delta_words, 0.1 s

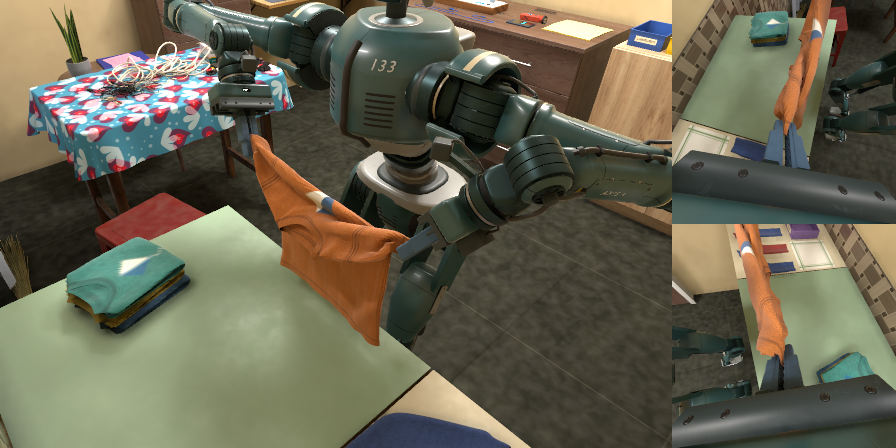R -161 445 806, 18 77 -61, -77 -27 -57, 3. L 100 444 519, -59 77 25, 66 27 70, 5. Base. Camera 738, 0 61 79, 100 1 0

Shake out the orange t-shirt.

R left 1 down 22 near 1 tipaway 2 ccw 1 close 1 L left 1 down 22 near 1 tipright 2 close 2 B500500500
